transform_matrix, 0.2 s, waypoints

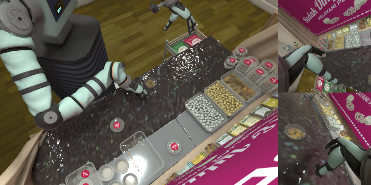R 427 -201 44, 1 2 -100, 98 -19 0, 41, tips 13 3 98, 13 76 99, 6 37 63. L 560 -25 318, 0 0 -100, -100 0 0, 81, tips 13 10 103, 18 -89 104, 3 -89 105. Camera 509 -573 775, -9 47 -88, 98 19 0
right matrix: 0.185 0.983 0.007 0.427 0.982 -0.185 0.021 -0.201 0.022 0.003 -1.000 0.044; gripper: 0.041; thumb: 0.013 0.003 0.098; index: 0.013 0.076 0.099; middle: 0.006 0.037 0.063
left matrix: 0.000 -1.000 -0.002 0.560 -1.000 0.000 0.002 -0.025 -0.002 0.002 -1.000 0.318; gripper: 0.081; thumb: 0.013 0.010 0.103; index: 0.018 -0.089 0.104; middle: 0.003 -0.089 0.105

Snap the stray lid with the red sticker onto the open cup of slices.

right matrix: 0.237 0.972 0.004 0.405 0.971 -0.237 0.024 -0.246 0.025 -0.002 -1.000 0.043
left matrix: 0.000 -1.000 -0.001 0.560 -1.000 0.000 0.001 -0.025 -0.001 0.001 -1.000 0.317
